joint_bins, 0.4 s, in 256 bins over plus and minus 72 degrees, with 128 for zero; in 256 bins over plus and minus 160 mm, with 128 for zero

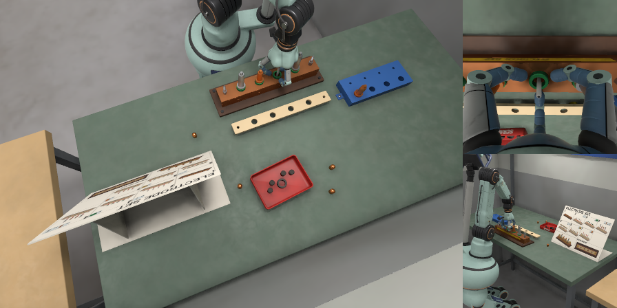R joints -34 -8 135 -9 45 -30, 232 157 50, -1 -1 -100, 35 94 -1, 41, tips 0 -30 132, 24 13 132, -24 13 132. Torso joints 166. Base. Camera 716 -91 760, -30 4 -95, 19 98 -2

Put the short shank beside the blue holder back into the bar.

128 126 127 128 131 128 76 128 128 128 128 128 129 128 128 128 128 128 128 128
